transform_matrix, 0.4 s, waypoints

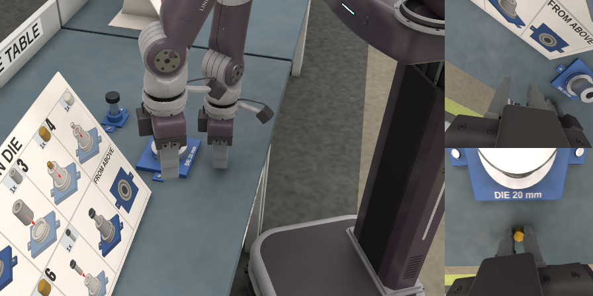R 372 47 20, 0 0 -100, -31 -95 0, 19. L 504 189 151, 1 0 -100, 0 -100 0, 32. Base. Camera 607 899 781, -21 -74 -64, -97 25 3
right matrix: 0.952 -0.308 -0.003 0.372 -0.308 -0.952 0.003 0.047 -0.004 -0.002 -1.000 0.020; gripper: 0.019
left matrix: 1.000 0.001 0.005 0.504 0.001 -1.000 -0.002 0.189 0.005 0.002 -1.000 0.151; gripper: 0.032
base: 0.000 0.000 0.000

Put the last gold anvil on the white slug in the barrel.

right matrix: 0.952 -0.308 -0.002 0.378 -0.308 -0.952 0.003 0.045 -0.003 -0.002 -1.000 0.060; gripper: 0.011
left matrix: 1.000 0.001 0.005 0.504 0.001 -1.000 0.000 0.189 0.005 0.000 -1.000 0.151
base: 0.000 0.000 0.001
